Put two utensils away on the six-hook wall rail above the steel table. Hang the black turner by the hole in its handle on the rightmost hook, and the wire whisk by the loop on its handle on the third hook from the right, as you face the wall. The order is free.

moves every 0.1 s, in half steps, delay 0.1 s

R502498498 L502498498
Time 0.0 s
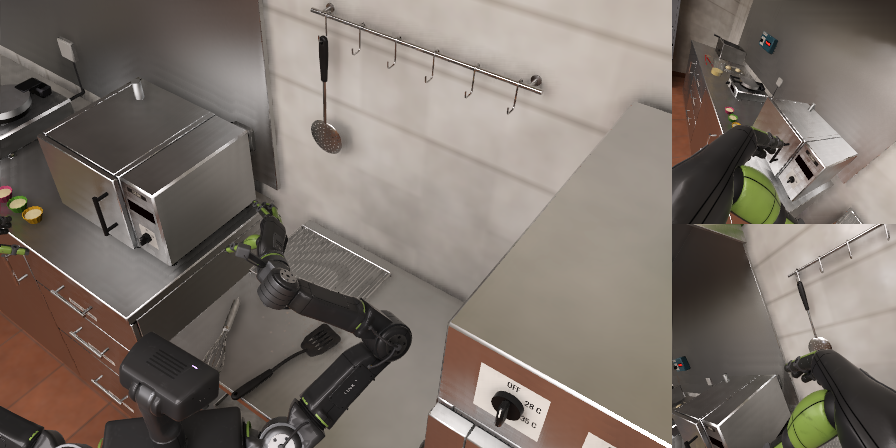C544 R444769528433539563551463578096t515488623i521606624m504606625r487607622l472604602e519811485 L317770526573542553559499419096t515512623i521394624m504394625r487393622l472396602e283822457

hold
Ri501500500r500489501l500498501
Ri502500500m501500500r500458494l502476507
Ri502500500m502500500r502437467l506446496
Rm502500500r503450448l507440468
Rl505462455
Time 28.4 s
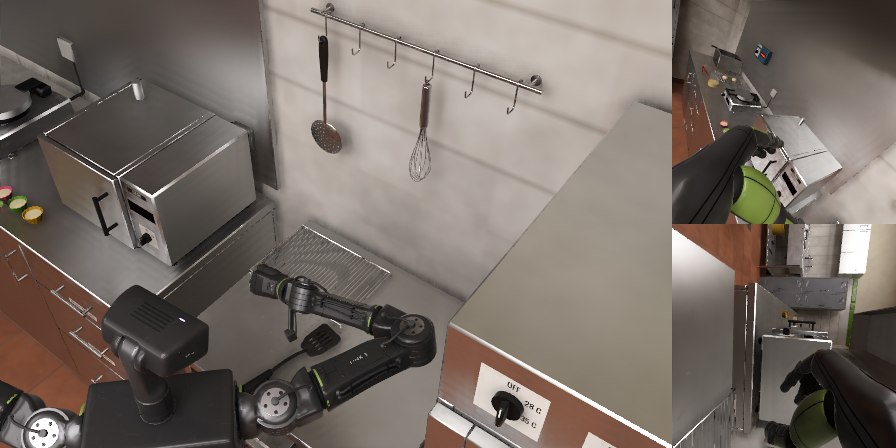C544 R449847556502564577402486514024t515520624i515574625m506544575r490540566l479539560e533805477 L317736526573542553559499419096t515512623i521394624m504394625r487393622l472396602e283788457

R510528445448518525500
R514528445450518523500
R512528445450518523500
R511528447450518523500
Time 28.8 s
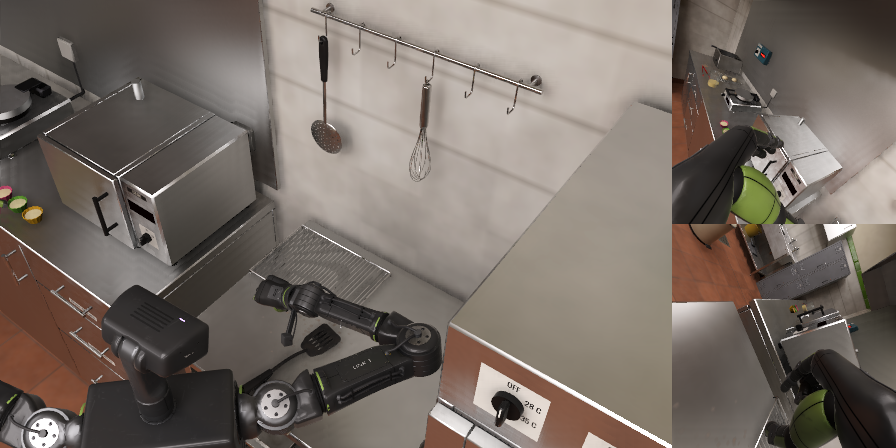C544 R451854543496588548409478534024t515520624i515574625m506544575r490540566l479539560e536806471 L317736526573542553559499419096t515512623i521394624m504394625r487393622l472396602e283788457

R511528449450518525500
R511528449450518525500
R509530451450518523500
R508532455450518523500
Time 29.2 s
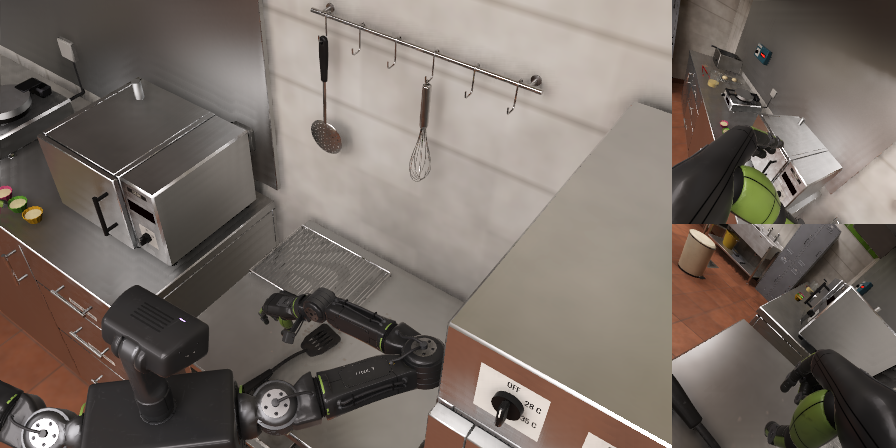C544 R453861531483598513419479554024t515520624i515574625m506544575r490540566l479539560e538809466 L317736526573542553559499419096t515512623i521394624m504394625r487393622l472396602e283788457

R506534458450518523500
R506532460451518521500
R505528466457516518500
R504524472464514515500
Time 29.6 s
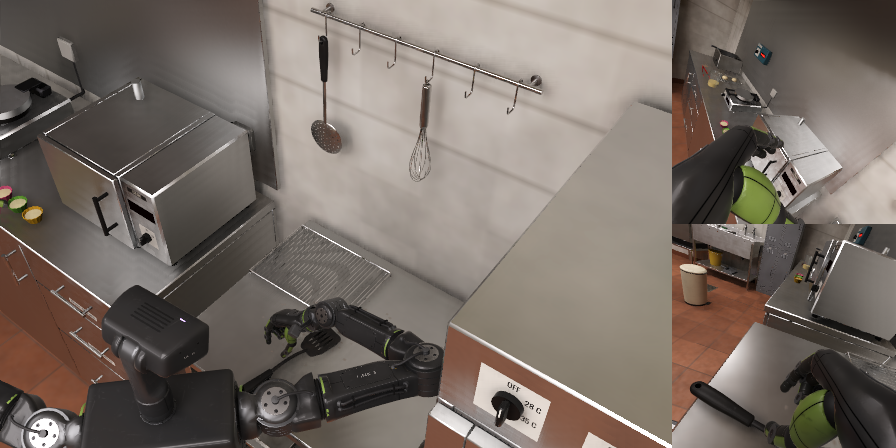C544 R454869521467592481430490571024t515520624i515574625m506544575r490540566l479539560e539811463 L317736526573542553559499419096t515512623i521394624m504394625r487393622l472396602e283788457

R505520478470512512500
R504512482479508509500
R502506488487506506500
R501504492491504505500
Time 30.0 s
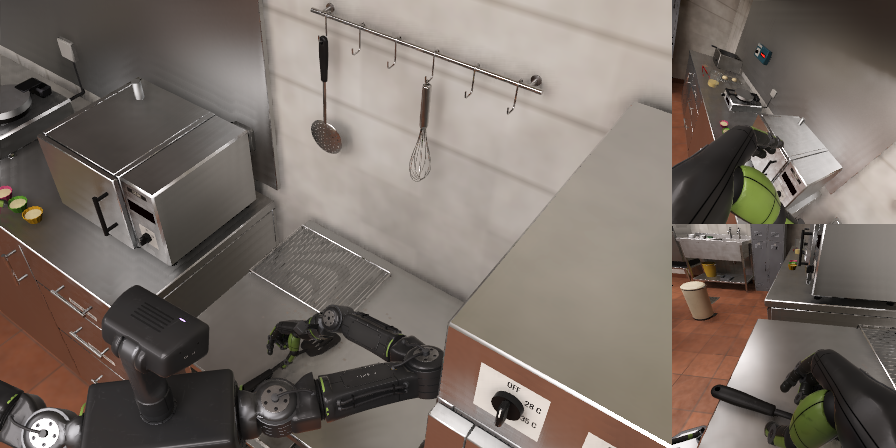C544 R454873517457583466436499577024t515520624i515574625m506544575r490540566l479539560e539812462 L317736526573542553559499419096t515512623i521394624m504394625r487393622l472396602e283788457

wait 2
R500498498
hold
R498500498
R488506498
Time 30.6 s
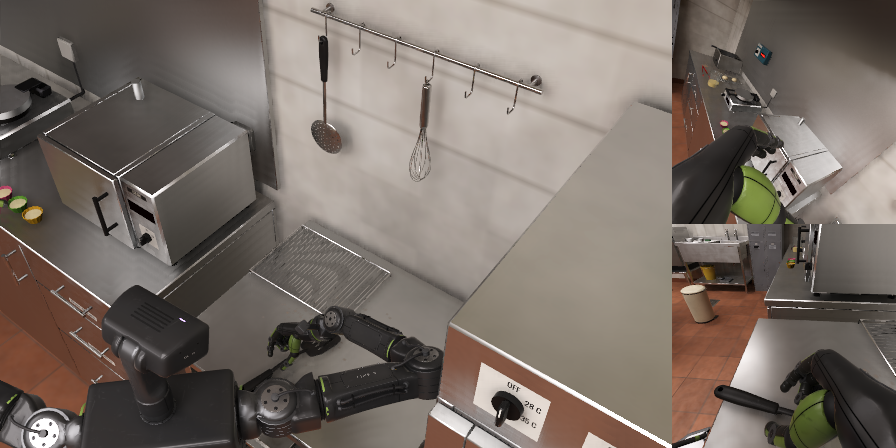C544 R454873516455582464437500578024t515520624i515574625m506544575r490540566l479539560e539812462 L317736526573542553559499419096t515512623i521394624m504394625r487393622l472396602e283788457

R478514501
R476528501
R478540501
R486538500
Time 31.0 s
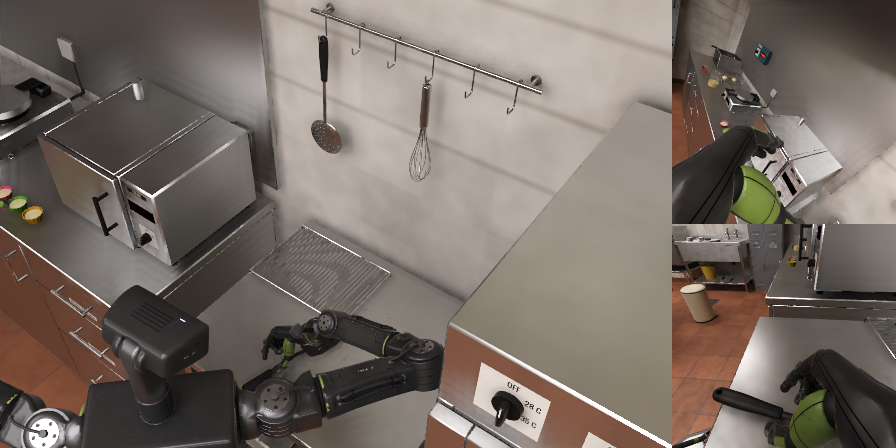C544 R450878517455582464437500578024t515520624i515574625m506544575r490540566l479539560e538812466 L317736526573542553559499419096t515512623i521394624m504394625r487393622l472396602e283788457

R492532499
R498522498
R500514498
hold
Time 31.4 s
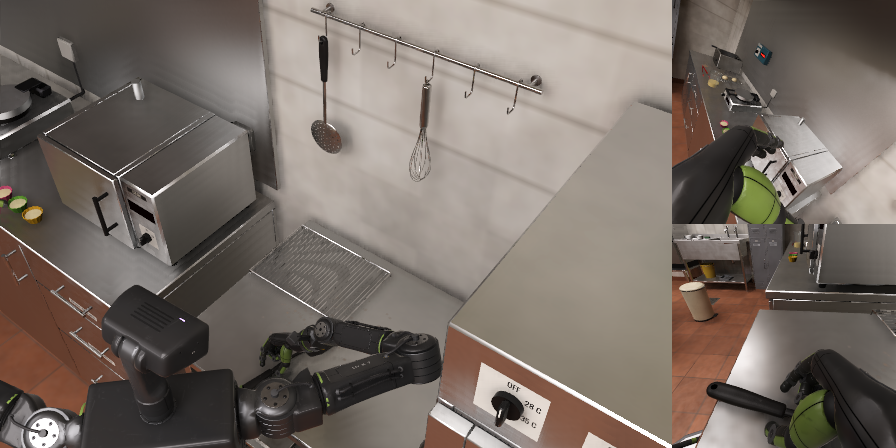C544 R448885517455582464437500578024t515520624i515574625m506544575r490540566l479539560e536813471 L317736526573542553559499419096t515512623i521394624m504394625r487393622l472396602e283788457

R500500498
hold
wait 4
R502498500
hold
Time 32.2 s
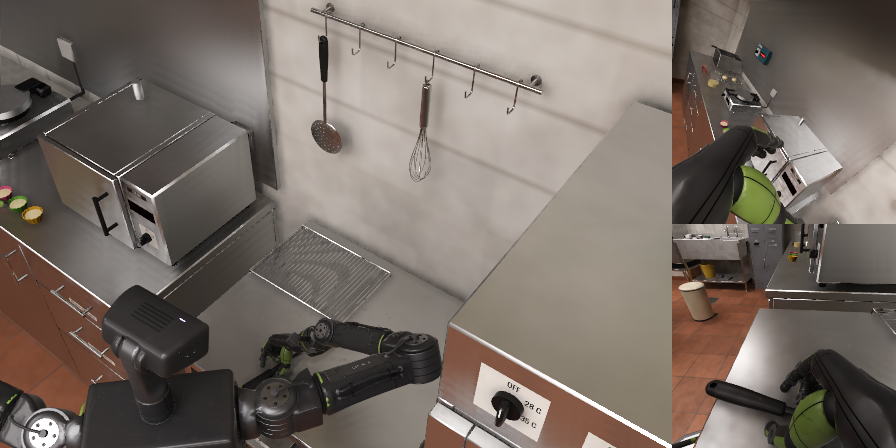C544 R448885517455582464437500578024t515520624i515574625m506544575r490540566l479539560e536814471 L317736526573542553559499419096t515512623i521394624m504394625r487393622l472396602e283788457

R500498498
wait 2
R500502498
R500508498
R500510498
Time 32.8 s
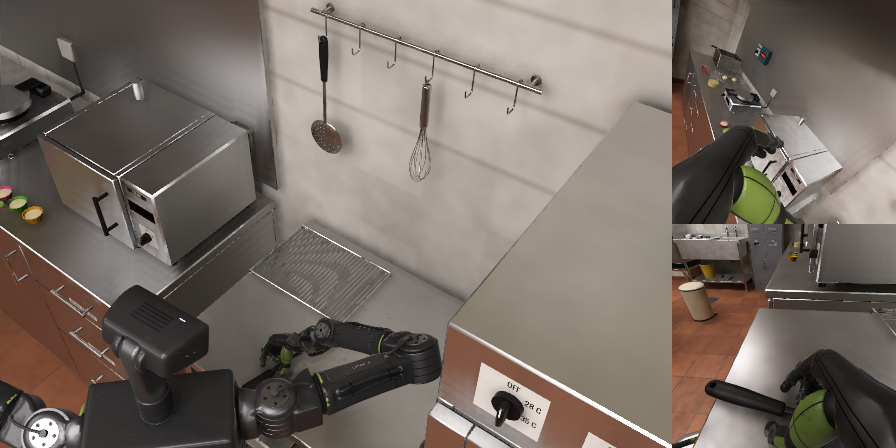C544 R448886517455582464437500578024t515520624i515574625m506544575r490540566l479539560e536814471 L317736526573542553559499419096t515512623i521394624m504394625r487393622l472396602e283788457

R500510498
R501510496
R500498498
hold
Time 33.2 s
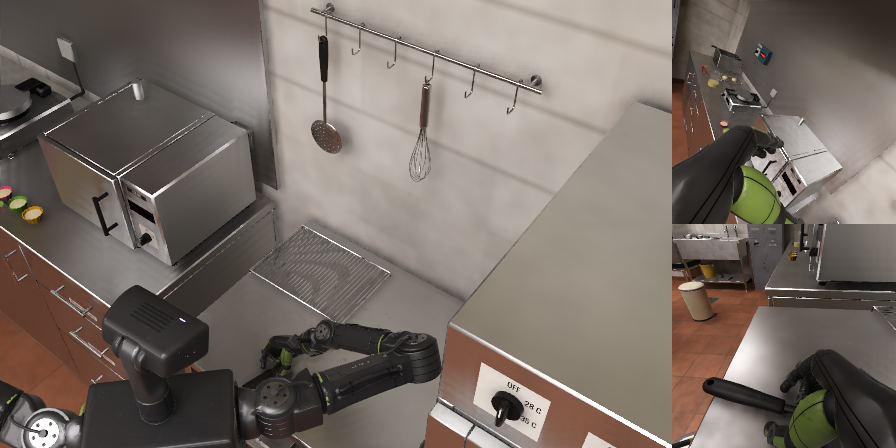C544 R448887517455582464437500578024t516520624i516573625m506544575r490540566l479539560e536814472 L317736526573542553559499419096t515512623i521394624m504394625r487393622l472396602e283788457

Rt499500500i499500500
hold
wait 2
Rt500505500i500496500
hold
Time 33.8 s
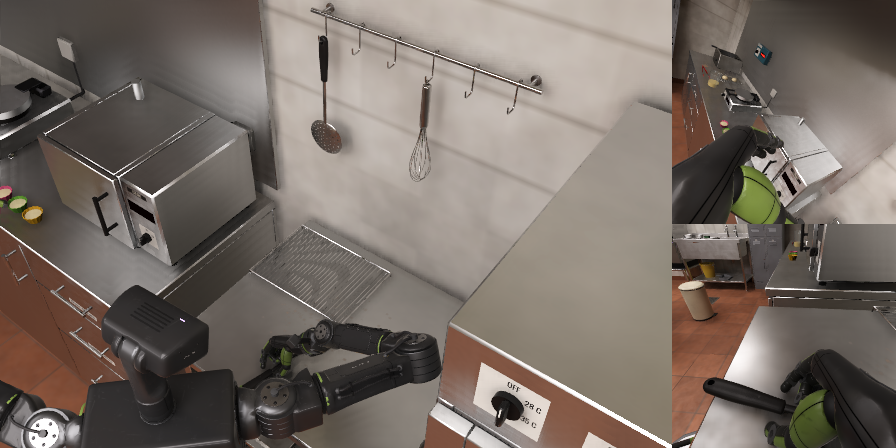C544 R448887517455582464437500578024t515520624i515574625m506544574r490540566l479539560e536814472 L317736526573542553559499419096t515512623i521394624m504394625r487393622l472396602e283788457

Ri500496500
Rt500504500i500496500
R501498496t500504500i500496500
Ri500495500
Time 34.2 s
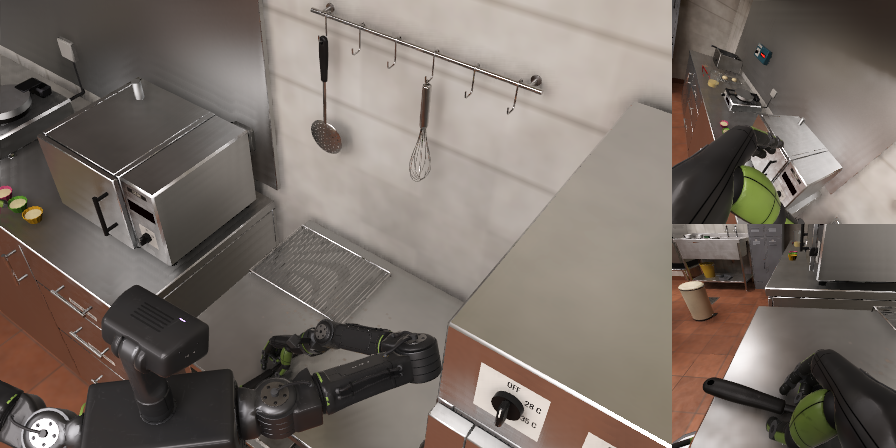C544 R448887517455582464437500578016t515526624i515569625m506544574r490540566l479539560e536814472 L317736526573542553559499419096t515512623i521394624m504394625r487393622l472396602e283788457

Rt500504500i500495500
Rt500504500i500495500
Rt499504500i500495500
Rt499504500i500495500
